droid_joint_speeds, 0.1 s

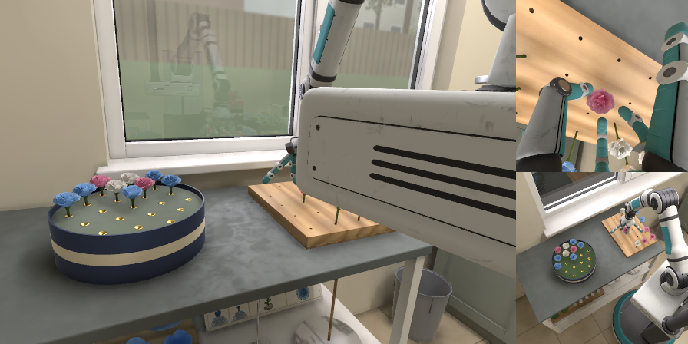R joints 26 49 99 2 31 13, 558 -233 86, 3 1 -100, 75 -66 2, 56, tips 0 -36 147, 112 -36 129, 21 29 147, -21 29 147, -113 -37 129. Torso joints 767. Base. Camera 8 370 347, 76 -59 -28, -61 -79 3

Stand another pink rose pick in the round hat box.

[0.00, 0.00, 0.00, 0.00, 0.00, 0.00, 0.67, 0.000, 0.031, 0.000, 0.000, 0.000, 0.000, -0.021, -0.031, 0.000, 0.020, -0.041, 0.001, 0.000, 0.000, 0.000, 0.000, 0.000, 0.000, 0.00]
